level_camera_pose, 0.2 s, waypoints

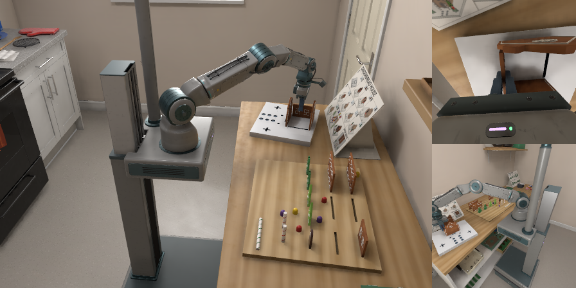R 404 908 1704, 0 100 0, -34 0 -94, 6. Base. Camera 984, -1 55 84, 100 1 0
R601727676500600500466500406006 B500500500

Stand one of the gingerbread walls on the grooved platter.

R601727676500600500465500406026
